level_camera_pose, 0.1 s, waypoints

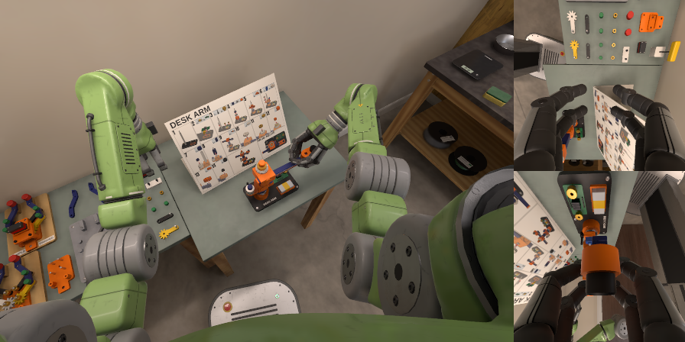R 125 671 419, -65 67 -37, 50 0 -86, 9, tips 18 -11 146, 18 14 146, -18 4 145, -18 -6 145. L -289 595 367, 0 100 1, -49 0 87, 37, tips 19 27 146, 18 -26 146, -18 -26 146, -18 26 146. Base. Camera 869, 0 87 49, 100 0 0
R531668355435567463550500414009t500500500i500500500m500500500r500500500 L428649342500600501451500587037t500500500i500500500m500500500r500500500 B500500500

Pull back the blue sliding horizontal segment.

R529668353435566463549501413000t500530481i500458471m500461469r500540468 Li500499500m500501500
